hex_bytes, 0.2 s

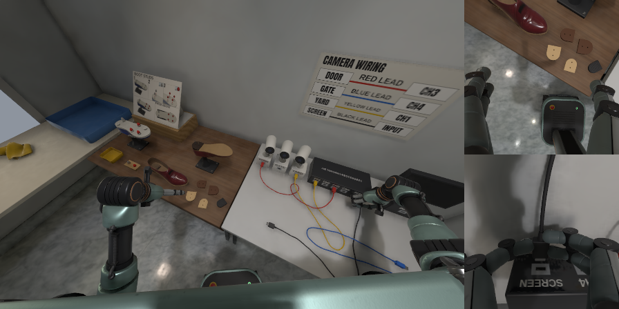R 633 753 313, -1 99 11, -95 -4 32, 12, tips 0 -18 129, 12 9 129, -12 14 130. L -271 550 276, -2 91 42, 100 0 6, 126, tips 0 75 145, 12 -74 147, -12 -74 147. Base. Camera 786, 0 76 65, 100 0 0

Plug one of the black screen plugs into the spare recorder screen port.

7BB7F782B800800800FF8800800800800800800800800800800800800800800800000800800800800800800800800800800800800
